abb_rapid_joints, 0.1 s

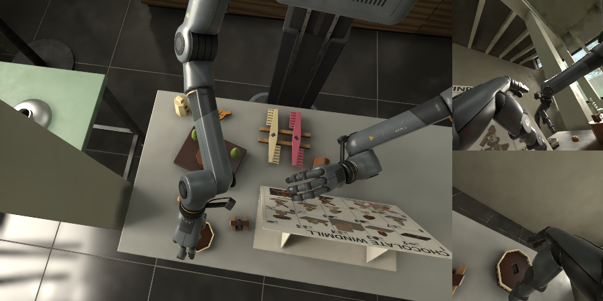R joints 22 20 -34 68 3 -48 46, 641 -197 62, -1 0 -100, 99 -10 -1, 96, tips 17 -12 122, 29 105 124, 6 106 124, -13 40 67. L joints 11 42 -70 86 35 53 14, 435 29 152, 38 -86 -34, -43 17 -89, 96, tips 17 13 122, 29 -106 123, 6 -107 125, -18 -107 121. Torso joints 858. Base. Camera 647 -84 957, -29 -10 -95, -27 96 -2
T_ROB_R: MoveAbsJ [22.2,19.9,-34.1,67.6,3.4,-48.0,46.2], vmax, fine, tool0;
T_ROB_R: g_MoveTo 96.0;
T_ROB_R: Set_thumb [17.3,-11.9,122.1];
T_ROB_R: Set_index [28.9,104.6,124.0];
T_ROB_R: Set_middle [5.6,106.3,124.2];
T_ROB_R: Set_ring [-13.1,40.4,66.7];
T_ROB_L: MoveAbsJ [10.7,42.2,-70.4,86.4,34.5,52.9,14.2], vmax, fine, tool0;
T_ROB_L: g_MoveTo 96.0;
T_ROB_L: Set_thumb [16.9,12.7,121.9];
T_ROB_L: Set_index [29.1,-106.0,123.5];
T_ROB_L: Set_middle [5.6,-107.0,124.6];
T_ROB_L: Set_ring [-18.0,-107.0,121.0];
Set_torso [857.6];
Set_base [0.0,0.0,0.0];

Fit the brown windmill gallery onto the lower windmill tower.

T_ROB_R: MoveAbsJ [22.4,19.6,-34.3,66.6,3.2,-47.3,46.4], vmax, fine, tool0;
T_ROB_R: Set_thumb [17.4,-11.3,122.5];
T_ROB_R: Set_index [28.5,105.0,124.3];
T_ROB_R: Set_middle [5.6,106.0,124.7];
T_ROB_R: Set_ring [-13.3,40.4,66.8];
T_ROB_L: Set_middle [5.6,-106.9,124.6];
Set_base [-0.1,0.0,0.0];
